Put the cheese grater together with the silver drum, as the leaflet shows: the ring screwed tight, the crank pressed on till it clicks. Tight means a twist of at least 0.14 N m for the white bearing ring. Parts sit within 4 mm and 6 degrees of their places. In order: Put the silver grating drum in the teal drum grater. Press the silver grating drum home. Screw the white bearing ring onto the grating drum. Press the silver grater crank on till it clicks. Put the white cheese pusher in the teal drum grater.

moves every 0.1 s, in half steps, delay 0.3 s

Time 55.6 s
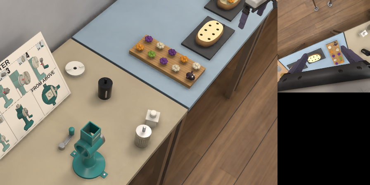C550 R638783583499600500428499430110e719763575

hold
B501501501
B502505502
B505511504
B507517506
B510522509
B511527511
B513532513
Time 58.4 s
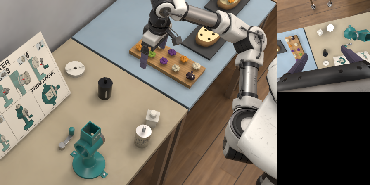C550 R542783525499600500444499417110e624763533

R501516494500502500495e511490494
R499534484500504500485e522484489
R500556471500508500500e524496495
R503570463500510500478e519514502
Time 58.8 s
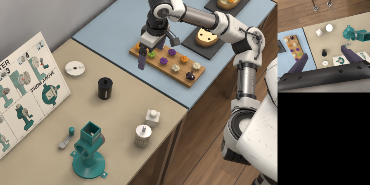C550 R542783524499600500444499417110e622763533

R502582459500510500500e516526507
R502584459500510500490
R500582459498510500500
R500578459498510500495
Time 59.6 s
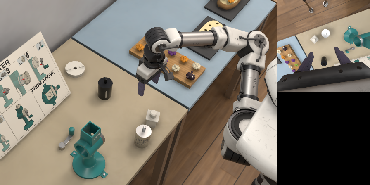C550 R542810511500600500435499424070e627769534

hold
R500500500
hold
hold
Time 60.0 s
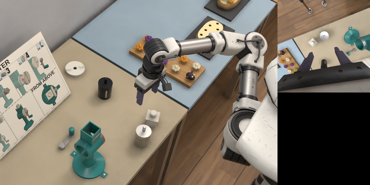C550 R542816508500600500433499426070e627771534

R502516498500502500496
R503536493500506500488
R504560491500508500500
R504574489500510502481
R504584487500510502500
R501584485500510500473
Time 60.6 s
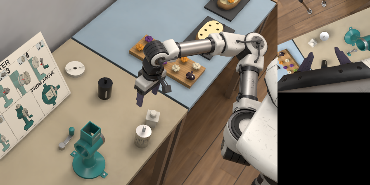C550 R542820507500600500432499427070e628772535

R501586485500510500500
R501582485500510500478
R502568489500508500500
R503548493500506500500
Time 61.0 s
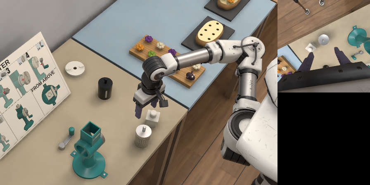C550 R543836505499600500427499432062e628779536

R501526496
hold
hold
hold
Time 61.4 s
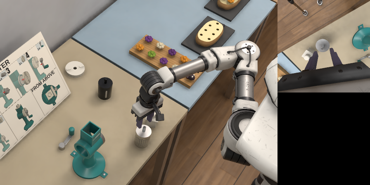C550 R543850502499600500423499436040e627785537

hold
R500506502500500500497
R502514502500500500494
R504522501
R504526501500500500494
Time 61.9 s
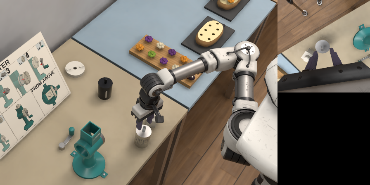C550 R543851502499600500422499437040e627786537

R502530502
R502530502
R502524502
R502518502
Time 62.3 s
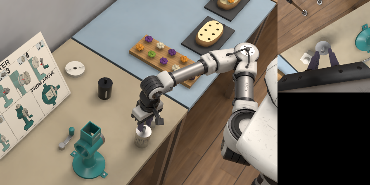C550 R544856503499600500422499437030e627787537

hold
R502504500
hold
R500500500500500500470
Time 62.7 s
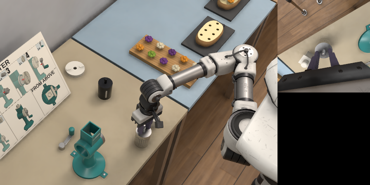C550 R545860503499600500422499437030e627790537

hold
hold
hold
hold
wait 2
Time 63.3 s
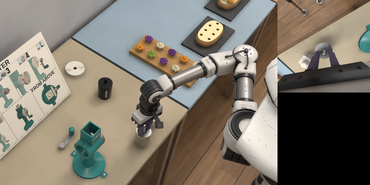C550 R545860503499600500422499437030e627790537

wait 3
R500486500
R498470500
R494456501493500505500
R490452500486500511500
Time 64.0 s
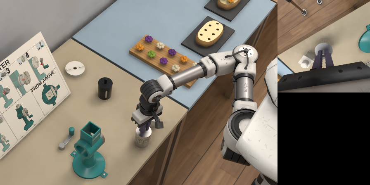C550 R545860503499600500422499437011e627790537

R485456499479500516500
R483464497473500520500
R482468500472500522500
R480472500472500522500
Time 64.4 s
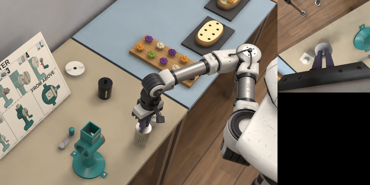C550 R544853503496600495423494437012e630788537

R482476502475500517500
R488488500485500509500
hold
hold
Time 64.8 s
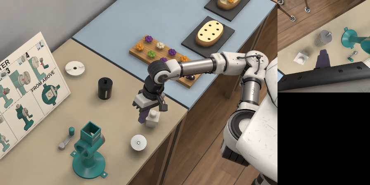C550 R540846503482596477425471440000e638796535

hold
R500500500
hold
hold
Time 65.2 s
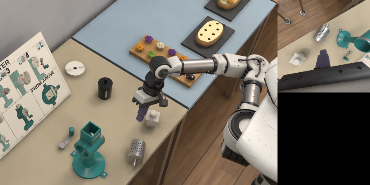C550 R538844503479593470426465442000e639799535

R499504496504506499514
R500508490508512498520
R498514482513520495500
R496518478517526493533
R495520476519528492500
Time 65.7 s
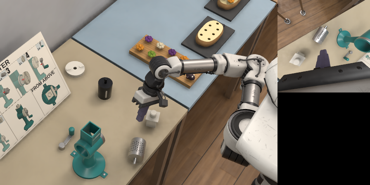C550 R538844502478593471425465443000e639798535

R499520476519528492536
R499518476519528494500
R499520474519528494520
R499520474521530492500
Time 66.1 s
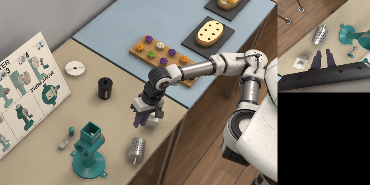C550 R538848498479597485416474453025e635793536

R499520474521530492513
R499520474519528492500
R499520474519528492514
R499518476519530492500
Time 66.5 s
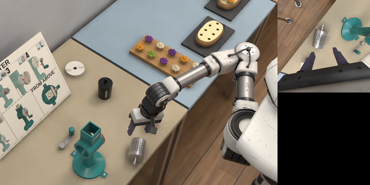C550 R538852493482598503407484468059e625786537

R501516475519530494509
R501516475519528494500
R500516478521528494500
R499516476521528492500
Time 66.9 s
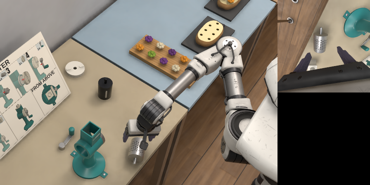C550 R537856488490597520401492486086e608782538

R501516475519528492500
R502512477515524495500
R501508484511516496500
R500504492506508497500
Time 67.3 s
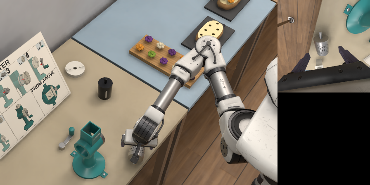C550 R538859483499594535400497506095e589780534

hold
hold
R501508504
R502518508500500500494
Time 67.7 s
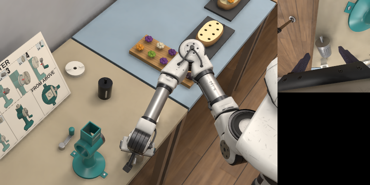C550 R538861480507590542402499518095e577782530

R503530514
R503536518500500500493e512524508
R504540520
R504542520500500500493
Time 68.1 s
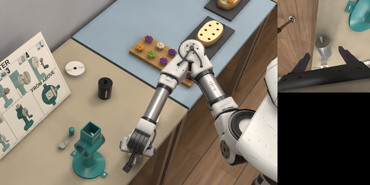C550 R538863480507590542402499518095e577782531

R506544519
R506542519
R505532515
R504522511
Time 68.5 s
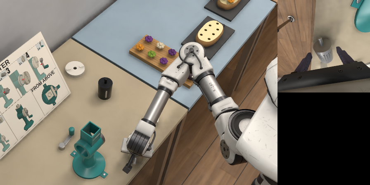C550 R539871484507590542402499518081e579787532

hold
R500504502
hold
R500500500500500500493
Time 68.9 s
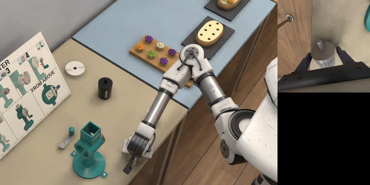C550 R540878488507590542402499518081e581790533

hold
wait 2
R500500500500500500493
hold
R500500500500500500493
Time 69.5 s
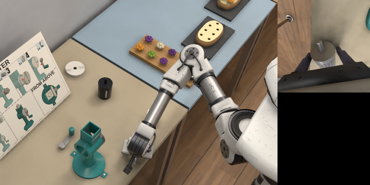C550 R540878488507590542402499518076e581790533

hold
R500500500500500500493
hold
hold
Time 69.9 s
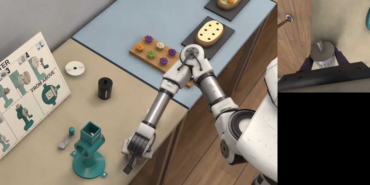C550 R540878488507590542402499518062e581790533

hold
R500500500500500500493
R500500500500500500504
R498498500
R496494501
R494486501
R494480503
R493476505
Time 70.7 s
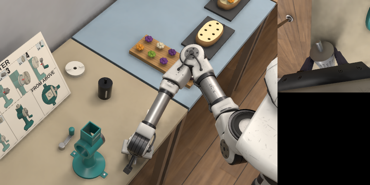C550 R540878488507590542402499518059e581790533

R493476507
R493478505
R495482505
R496490503
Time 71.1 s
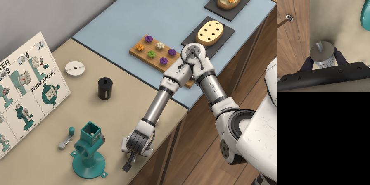C550 R538875488507590542402499518059e582787533

hold
hold
R500498500
hold
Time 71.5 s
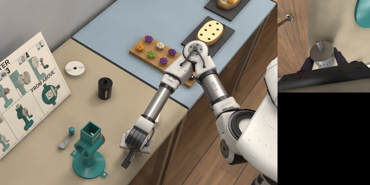C550 R537871489507590542402499518059e583785533

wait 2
R505492505
R510482510
R518468517
R520462520500502500500
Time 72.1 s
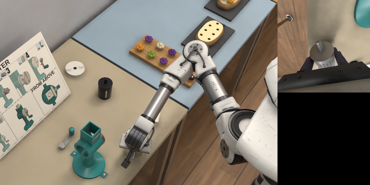C550 R537871489507590542402499518059e583785533

R523460524500508500500
R523462526500516500500e544482506
R521464524500524500500
R520468520500532500500
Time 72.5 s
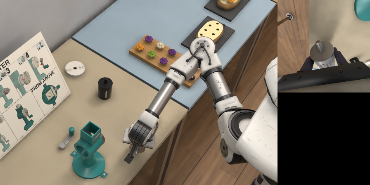C550 R540865492507590542402499518059e589780534

R518470519500538498500
R516472517500540498500
R514476518500538500500
R514478518500538500500
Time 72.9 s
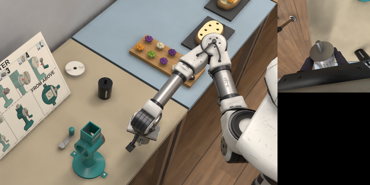C550 R544858497513590540406499533059e597777536

R511478516500538500500
R509478515500538500500
R509482513502536500500
R506484511500536500500
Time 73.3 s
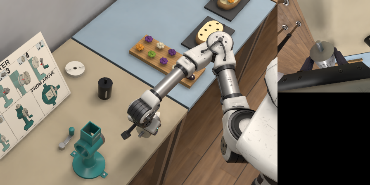C550 R547853501524591535418499558059e601775536

R502486510500538500500
R500486510500538500500
R500486508500538500500
R500488508500538500500
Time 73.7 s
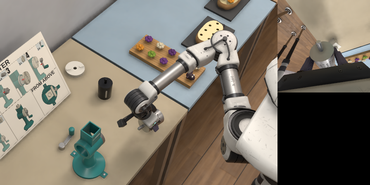C550 R549849504532590528436499577059e604773536

R498490509500538500500
R497490507500536500500
R495492505500536500500e504506501
R493492505500538500500e504506501
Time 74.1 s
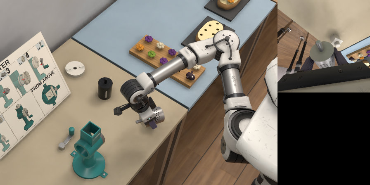C550 R549847506538591518459499591059e605773536

R493494505500538500500e504506501
R491496504500538500500
R488498502500538500500
R486498503500538500500
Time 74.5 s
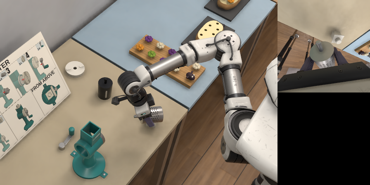C550 R548845507542591507485500599059e606773536

R486498503500536500500
R486498501500538500500
R484500501500538500500
R482500502500538500500
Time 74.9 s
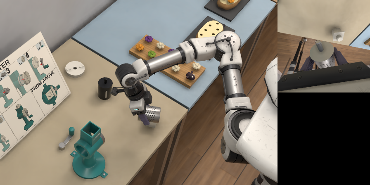C550 R545844508542591494515499599059e607774536

R480500500500536500500
R479500498500538500500
R479500496500538500500
R479502496500538500500
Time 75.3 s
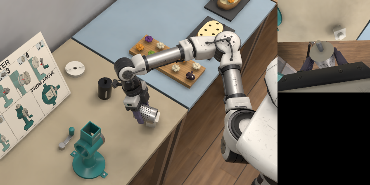C550 R543844508540590484538499593059e607774536

R479502498500538500500
R479502496498538500500
R479502496500538500500
R477502496500538502500
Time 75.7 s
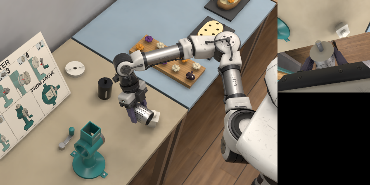C550 R538844507534590475561499579059e607775536

R475502495500538502500
R475502495500536500500
R474504493500536500500
R474504493500538500500
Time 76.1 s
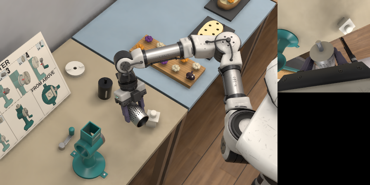C550 R534845507526590466580500560059e607775536

R476504492500538500500
R474502493500538500500
R474502491498538500500
R474502491498538500500
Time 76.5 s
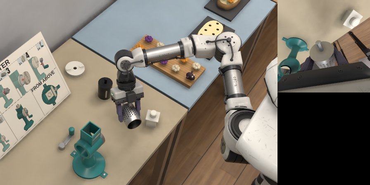C550 R529846505516590461593500537059e608775537

R476504492500538500500
R474504493500538500500
R474504491500538502500
R474502491500538502500
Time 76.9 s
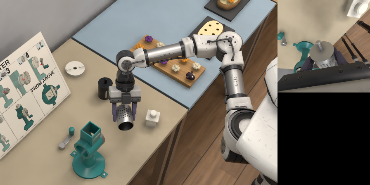C550 R524846503505590457599499511059e609775536

R476502491500536500500e502492498
R476502491500538500500e502490498
R477502488500538500500
R479502488500538500500
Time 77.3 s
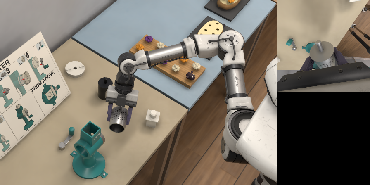C550 R519847501493590457599500484059e610772536

R481500487500538500500
R481500487500536500500
R483500487500524500500
R485502487500512500500
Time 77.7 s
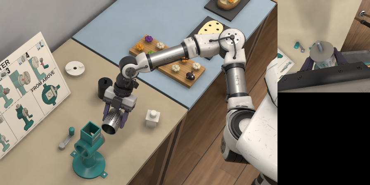C550 R514848499483590461591499459059e610769535

R490500490
hold
hold
hold
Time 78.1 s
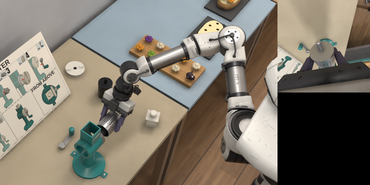C550 R511848496476590464582499443059e608765534

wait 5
R498500498
R495500495500502500500
R492500491
R491500487
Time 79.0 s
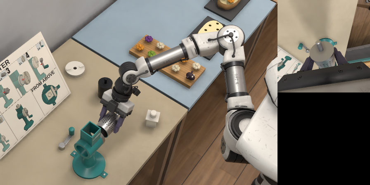C550 R510848496476590465582499443059e607764533

R489500486e488510502
R489500488e493518505
R492498489e497520507
R495498493e501516506
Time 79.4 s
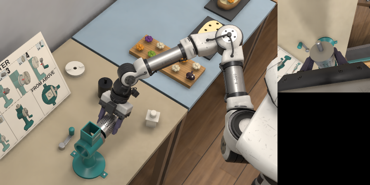C550 R509848494476590465581499442059e606764533

hold
R500500498
hold
hold
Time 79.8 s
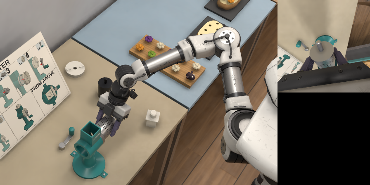C550 R507848492476590465581499442059e605767534

hold
R498500498498500500500
R497498496
R497498494
hold
R495500495
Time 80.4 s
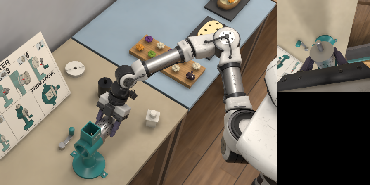C550 R507848491475590464581499442059e605768534

R493500495
R493500493
R494500491
R494498491
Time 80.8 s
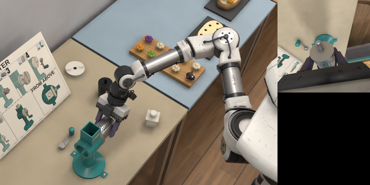C550 R506848490475590464581499442059e604768534

R494498491
R495498493
R494500491
R494500491
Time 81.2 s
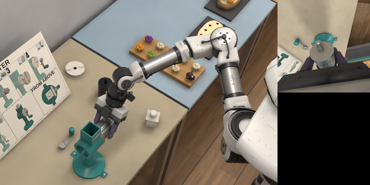C550 R505848489475590464581499442059e602768534

R494500491
R495500493
R495500493
R495500495
